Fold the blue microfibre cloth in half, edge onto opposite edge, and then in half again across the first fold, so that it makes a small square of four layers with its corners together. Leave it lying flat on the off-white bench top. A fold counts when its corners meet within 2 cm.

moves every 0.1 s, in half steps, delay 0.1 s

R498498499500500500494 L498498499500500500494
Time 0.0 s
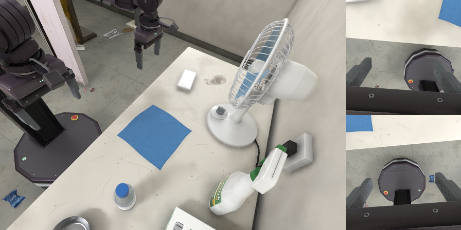C553 R437593313500600500453500412110e347548317 L488602391500600500453500412110e400547415

R504498500499494497500 L501498494500506500500
R514498498500486491483 L505496485498516499483
R526498498500478487500 L510494476496526498500
R535496498499472484475 L514492469496534498485
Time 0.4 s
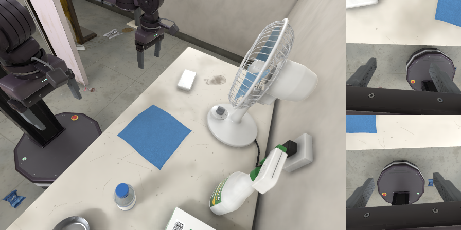C553 R441593313505600500463502407093e348547318 L489602387500600498444499417093e401547413

R542494497497466483500 L520490461496542498500
R548494498496460482483 L523490455496550500482
R555494497496454482500 L525488450494554499500
R560492497495450484481 L525486446494558499480
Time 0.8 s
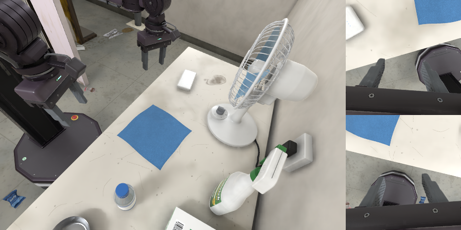C553 R454592312520598502498502400055e352547319 L495600376499600494414497448054e408545408

R558492496493450487500 L526484444495562497500
R555492497494450490500 L526482444495562497500
R539492498496464495500 L518486460494544499500
R516494499496484498500e524490488 L506492483496518498500
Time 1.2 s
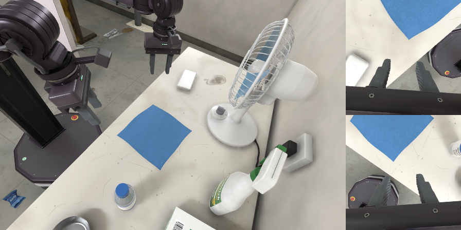C553 R465591312524597505527498404045e361544318 L501597366498600491401496483044e417541402

Re511496483
hold
R504496500500492500483e523490485 L500494491500510500484
R530494499497472501500e552476477 L514488469497534501500
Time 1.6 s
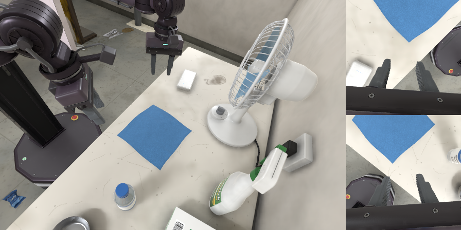C553 R465591312524597504532496405045e363543315 L501596366498600491401497488044e418541402

R552492495495456502500 L526482453494554499500
R558492496496450503500 L530478446494560499500
R554490496497450505500 L526476448494560499500
R546486499497452505500 L521474455495556497500
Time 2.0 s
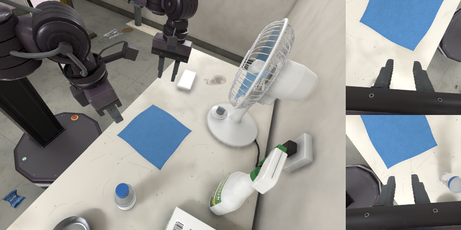C553 R478590311518598509563495423028e380534311 L507593354493599489405497531028e429533397

R540484500497458505500 L516474459495550497500
R534486499499470506500 L514474464495538497500
R528488498501482507500 L511478470496522498500
R521490497502492505500 L510482476498510499500
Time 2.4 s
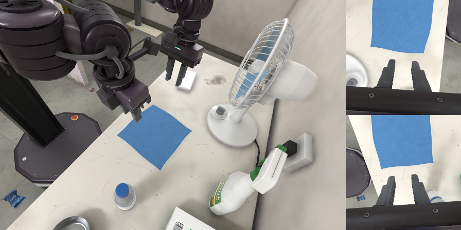C553 R487587311510599512580499441028e394519307 L511588346492599488418500558028e438524394

R514492498501498503500 L506486483500502500500
R503494499499500502500
L494496499
hold
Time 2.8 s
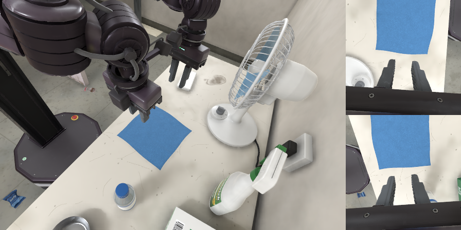C553 R489587311508599512581500442028e398513307 L513586344491599488419500558028e440522393

hold
hold
hold
R492496498 L494496499
R487494498 L492494498
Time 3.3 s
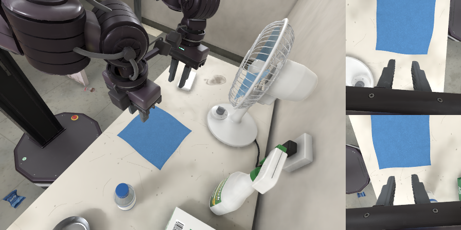C553 R489587311508599512581500442028e398514307 L513586344491599488419500558028e440522392

hold
hold
hold
hold
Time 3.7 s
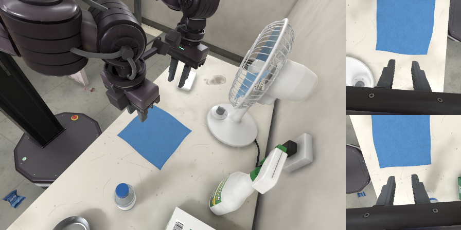C553 R488586310508599512581500442028e397515307 L512586343491599488419500558028e439522392

R495498502 L496498500
R493504501e505500498 L495504502e507500499
R493516501e505512498 L495516502e507512499
R494530499e505524498 L494528499e508524497
R496538500e506530496 L496538500e508530497
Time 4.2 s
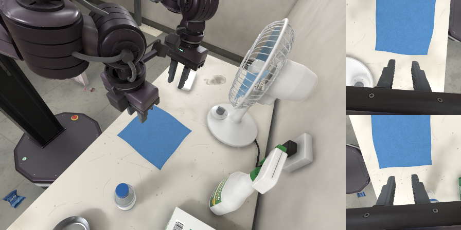C553 R488589311508599512581500442028e397519307 L512589344491599488419500558028e439526392

R496548500e508530497 L496548500e509532500
R494548499e508530497 L496550500e511530501
R494542499e505532498 L496542500e509530500
R494536499e505532498 L496536500e507532499
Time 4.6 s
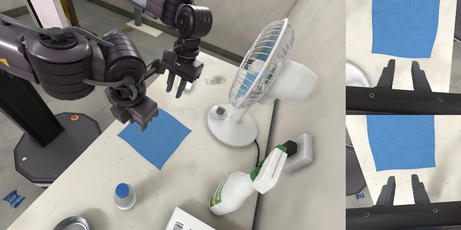C553 R488602310508599512581500442028e397528307 L512601344491599488419500558028e440535393

R493536501e505532498 L495536502e508532497
R494538499e505530498 L495538502e508532497
R496538500e507528499 L496538500e508530497
R496536500e507528499 L496536500e508530497
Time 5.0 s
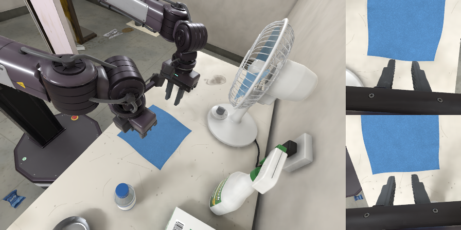C553 R488610310508599512581500442028e397537307 L512609344491599488419500558028e439544393

R495534502e505530498 L496534500e508530497
R493536501e505532498 L496536500e508530497
R494538499e505530498 L496538500e508530497
R494536499e506530496 L496536500e508530497
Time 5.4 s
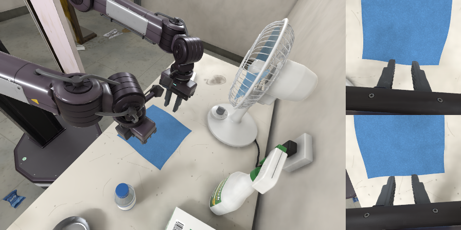C553 R488618310508599512581500442028e397546307 L512618344491599488419500558028e439553392

R496534500e505532498 L496534500e508532497
R496528500e504534497 L496526500e506534496
R495516502e504524497 L496516500e506524496
hold
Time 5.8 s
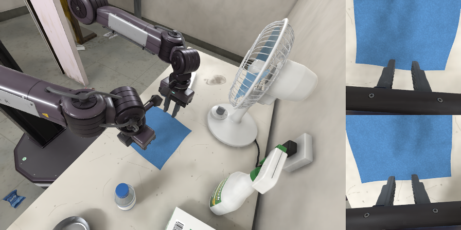C553 R488626310508599512581500442028e397555307 L512626344491599488419500558028e439562392

hold
hold
hold
hold
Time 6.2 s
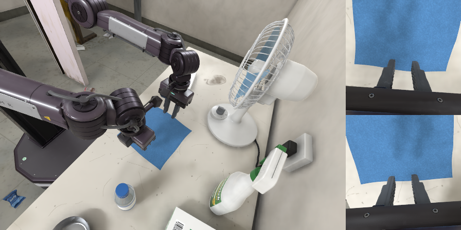C553 R488626310508599512581500442028e397555307 L512626344491599488419500558028e439562392

R498516499504500497500 L502516505496500503500
R501534498507500495500 L507534508493500505500
R499534497 L505532507
R496522500 L500522504
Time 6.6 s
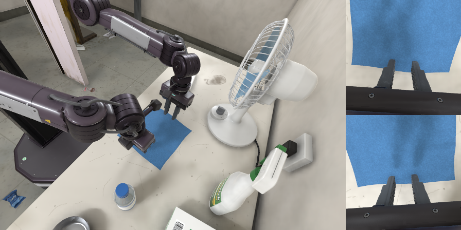C553 R489631310510598515581501442028e398553306 L514631345489598485419499558028e443558393

R493512501 L495514502
R493506501498500499491 L493506501499500497491
R491504500 L493506501501500498500
R493504501499500502490 L493506501503500499490
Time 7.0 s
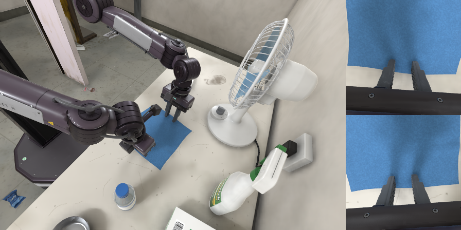C553 R489634310511598515581500442028e399552307 L514633345490598485419501558028e443558393

hold
R493504501496500503500 L493506501503500499491
R491504500496500503491 L493506501503500499491
R491504500499500502491 L493506501503500499495
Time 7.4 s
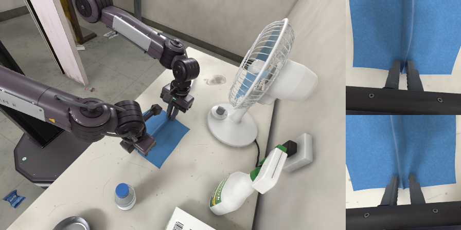C553 R490634310509599513581500442011e400550307 L514634345491599487419500558009e443558393

R491504500499502502495 L493506501503500499495
L493506501502500501495
L493506501500500500500
hold
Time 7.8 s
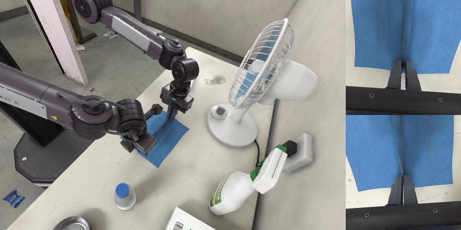C553 R490634310509599512581500441002e401549308 L514634345491599488419500558003e443558393

hold
hold
hold
R493492501 L493494501
R493478501500500500500 L496480500
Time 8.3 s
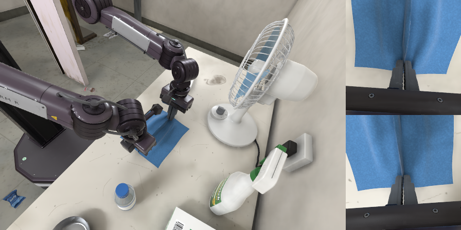C553 R490633310509599512581500441002e400550307 L514633345491599488419500558002e442559393

R497460496496500494500 L500460496496500495500
R501444494492500489500e476536499 L504444493492500489500
R505436489489500486500 L508434488489500486500
R514432485490500484500 L517432484489500483500
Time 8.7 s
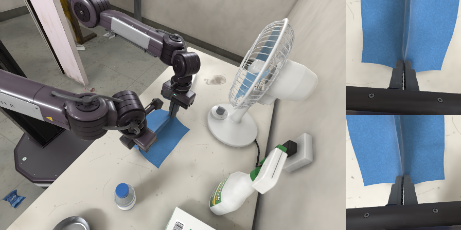C553 R491625309514599508581493441002e395558307 L516625343497599484419507558002e439563393

R521438481489500483500 L521438481489502483500
R523446481488500485500 L523446482488500485500
R516460486490498488500 L516458486490500488500
R509472491494500490500 L509472491494500490500
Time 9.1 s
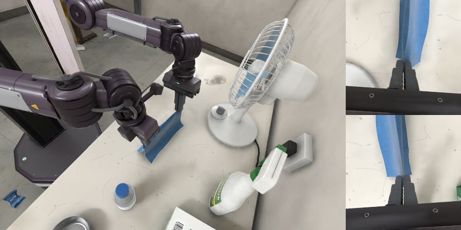C553 R496612305526597499579478443002e393560305 L521612340508596475421522557002e437564392

R502486496 L502484496
hold
hold
hold
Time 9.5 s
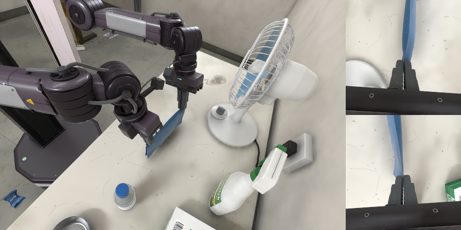C553 R497609305529596497578475443002e393560305 L522609339511596473421525556002e437564392

hold
hold
hold
R498498499
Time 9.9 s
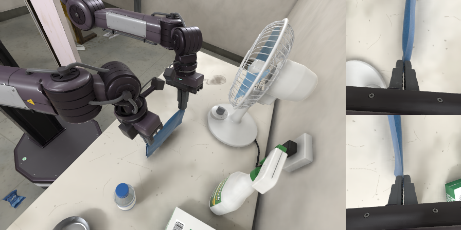C553 R497610305529596497578475443002e393560305 L522609339511596473421525556002e437564392

hold
hold
hold
hold
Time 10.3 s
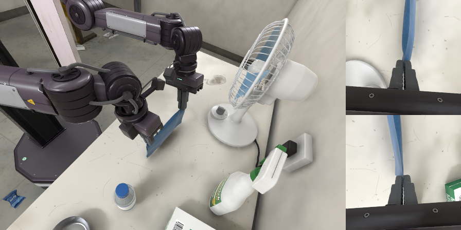C553 R497610304529596498578475443002e393559305 L522609339511596473421525556002e437564392

hold
hold
R496498500
R495498502498500499500
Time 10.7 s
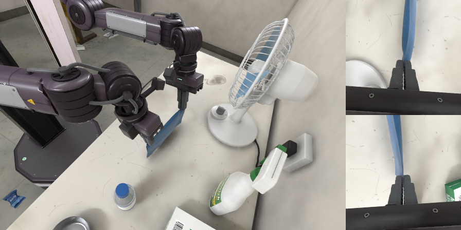C553 R497610304529596498578475443002e393560305 L522609339511596473421525556002e437564392

R487498507497500496500 L488498505497500496500
R478500513496500494500 L478500513496500494500
R469504518496500494500 L468504519495500493500
R463508524496500494500 L463506524495500493500
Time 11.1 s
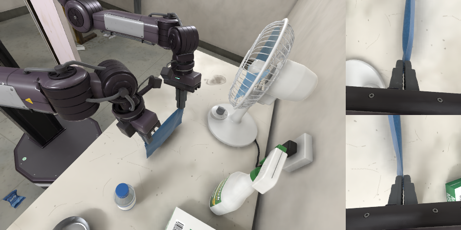C553 R494610306532595495577471444002e388565305 L519610341514595471422529556002e431570394

R460518527495498493500 L460516527495500493500
R457526527493500492500 L459526528495500493500
R457534527493500492500 L457534527493500492500
R459540528494500490500 L457538527494502490500
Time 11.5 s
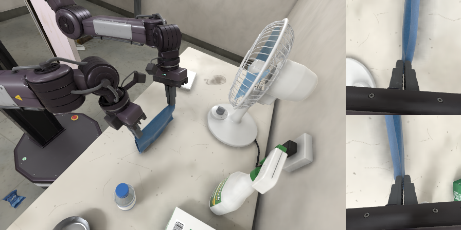C553 R486615313537592491576464445002e378574303 L511615347520592467424536554002e419579398

R460542527494500490500 L460542527494502490500e445532537
R462544526494500490500 L462544526493500492500
R466542523 L466542523
R469540520 L469538520
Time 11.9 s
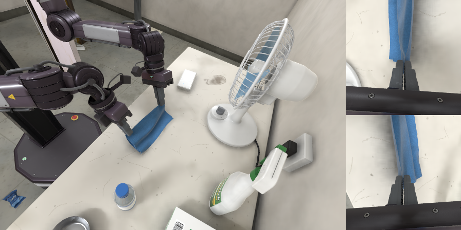C553 R477625319544589487573456447002e369577297 L501625354526589462427543553002e407585405

R476532517502498501500 L477532515502500501500
R483524511503500504520 L483526511504500502520
R491512504 L490512506
hold
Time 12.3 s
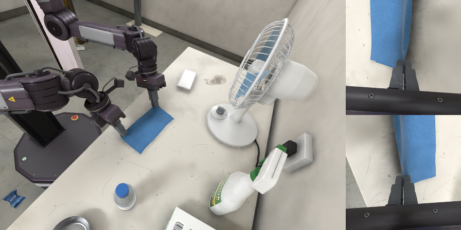C553 R473631322542590488573458446002e367578297 L498631356525590464426542553002e404586409

hold
hold
hold
hold
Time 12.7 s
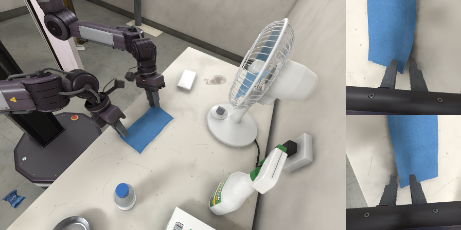C553 R473631322542590488573458446022e367578297 L498631356525590464426542553022e404586409

Re508492493
Re515486483
R498498499e522482480
Re523482482
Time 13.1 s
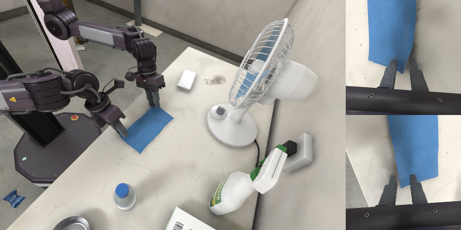C553 R473631322542590488573458447022e369576294 L498631356525590464426542553022e404586409

R495496502508500511500 L495498502506500510500
R491498504516500522500e526502545 L490498506515500523500
R487500509521500529500 L487500509521500529500
R484500510521500529500 L486500511523500530500
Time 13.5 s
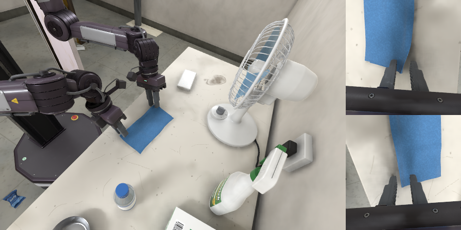C553 R472631322532595495577471444022e374576301 L497631357514594471422529556022e410584402

R483504511519498528500 L484502510521500529500
R484506510518498527500e549470532 L482504509519500525500
R487506509514500521500e539472516 L487506507513500518500
R490508506508500511500e522482505 L493508505508500511500
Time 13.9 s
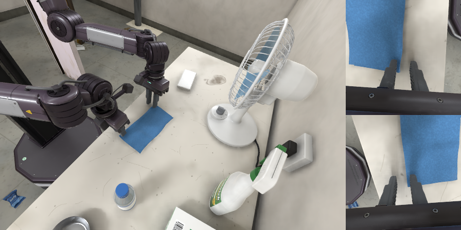C553 R469632325512599510581496442022e382571309 L494633359494599485419504559022e416579396

R494506504503500504500 L494504504504500505500
hold
hold
L498500499
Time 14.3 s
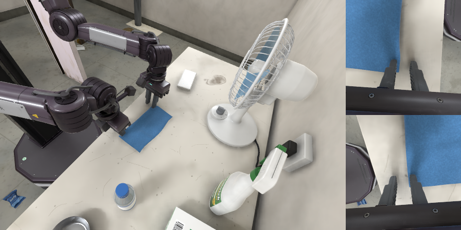C553 R469634325509599512581500442022e383571309 L493633360491599488419500559022e417579397

hold
hold
R497480496 L498492499
R496464495499500497500 L496484498
R496472498e513490493 L496486498
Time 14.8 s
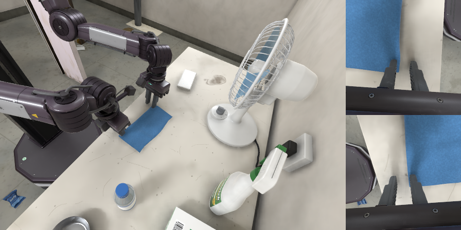C553 R469631325509599512581499442022e383571310 L493633360491599488419500559022e417579396

Re522476471
R497496496e524470461
Re524470463
Re521470463
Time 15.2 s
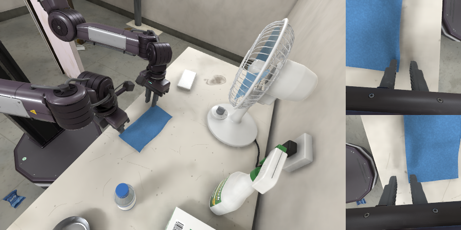C553 R469629325510599511581498442022e386566303 L493632359491599488419500559022e417579395

Re520468465
Re521466468
Re519466472
Re519464472
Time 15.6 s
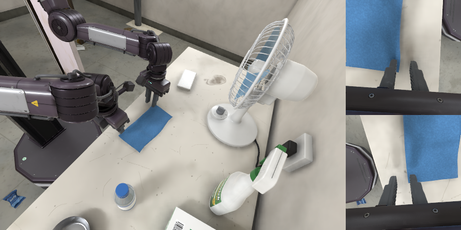C553 R468629325510599511581498442022e390560296 L493631359491599488419500559022e417579395

Re519464476
Re519464480
Re519462480
Re520460483
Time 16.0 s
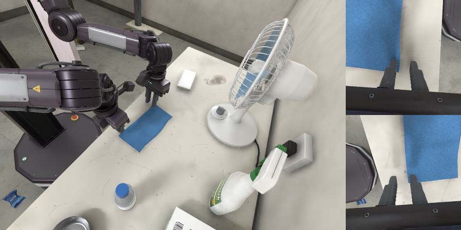C553 R468629325510599511581498442022e393553290 L493632359491599488419500559022e417579395

Re520462488
Re519460489
Re520458492
Re521456495
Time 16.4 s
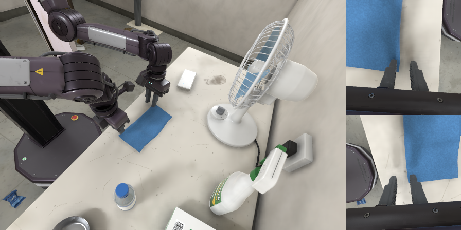C553 R468629325510599511581498442022e396544286 L493632359491599488419500559022e417579395

R496494498500500500533e518458496 L498494499500498500512
R491470491498500499500e507458481 L497480496502484501500
R485448481497500496540e493464465 L497466492502466501522
R479442471498500495540e482472455 L495462484503452499500
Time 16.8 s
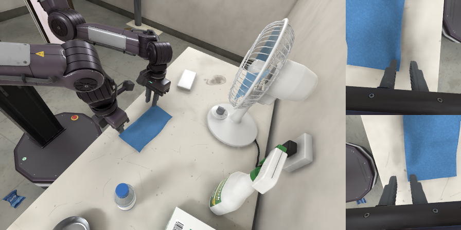C553 R467623323511599510581497442022e397535281 L493628359492599487412499548035e415579394

R473446466498500495540 L494460477504442500519
R468452461497500496540 L491466473504438500500
R469458455497500496540 L493470470504436500510
R467464454496500495540e468478457 L493476465504436500500
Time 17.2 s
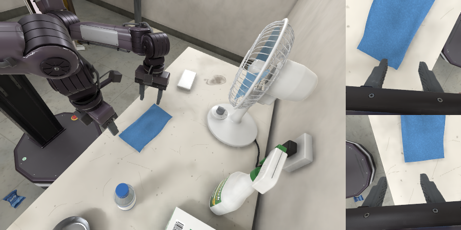C553 R462613315515599508581493441072e390530269 L492621354498599488400499509061e412580393

R468470457496500495530e471466460 L493480465504442502500
R480482474e484476478 L495490479502464501500
R491494491e497492496 Le505502512
hold
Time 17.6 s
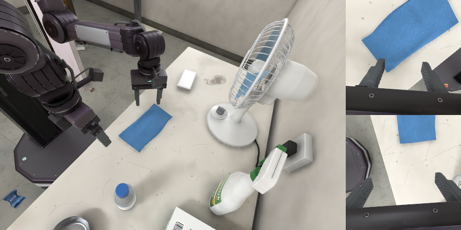C553 R457608308517598506581490442110e385526263 L491618348501600490403498474064e413580395

Le505502512
hold
Le512498508
hold
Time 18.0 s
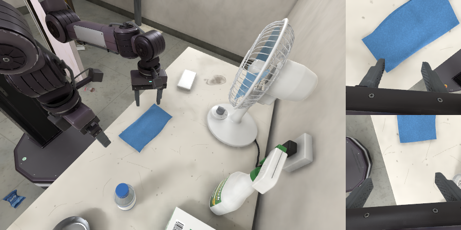C553 R457608308517598506581490442110e385526263 L492618348501599490403498474064e413581397

Le515496505
hold
Le519492503
L497498501
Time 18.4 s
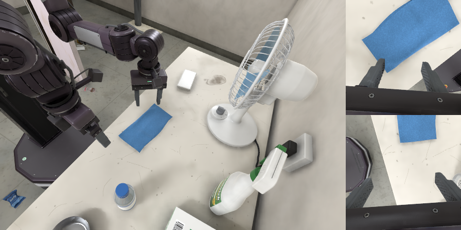C553 R457608308517598506581490442110e385526263 L492618348501599490403498475064e416580399

R496498498 L498498499500496500505e521490497
R486492484 L495496484502474501500
R476484468499500497500 L491494469504450500500
R471482460497500496500 L490496461504440500497
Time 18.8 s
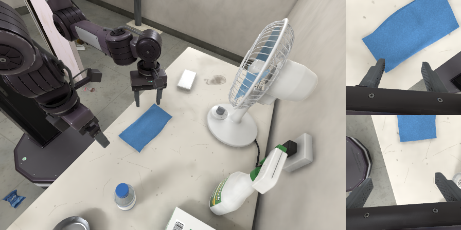C553 R455607304518598506581489442110e382525260 L491618344502600492410498456069e420579398

R470484462497500496500 L490502461504440500500
R476488468497500496500 L491508469503446499500
R480492474 L493514478503456499507
R483492480498500499500 L496516487502470501500
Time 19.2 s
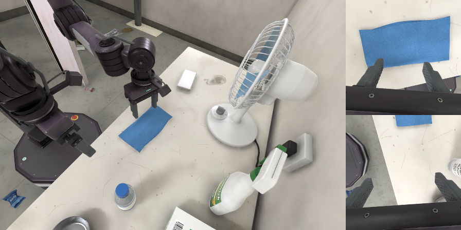C553 R449604296520598504580486442110e374524255 L489620337505600496435500424069e422576393

R486494484498500499500 L498512495500484500500
R491496491 L498508499500494500500
L496502503500498500500
hold
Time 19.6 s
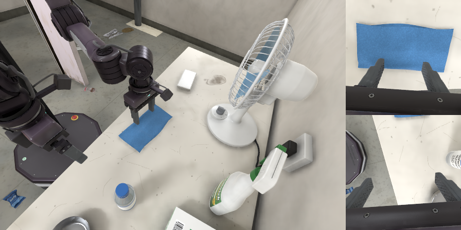C553 R447604294521598504580485442110e372523253 L489622336505600497441500419066e422575391

hold
hold
R497498501
hold
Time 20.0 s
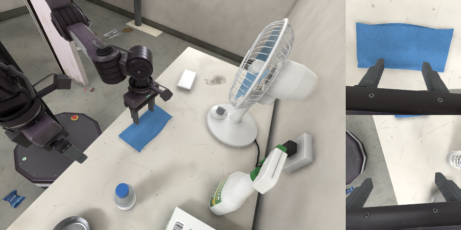C553 R447604294520598504580485442110e372523253 L489622336505600497441500419066e422575391

hold
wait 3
R501500503 L502498505
R503500504
hold
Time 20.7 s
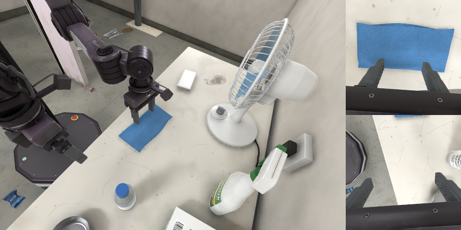C553 R448604294520598504580485442110e372523253 L490622336505600497441500419066e422575392

hold
L501502503
L508516497497498496500
L516530490496496494500
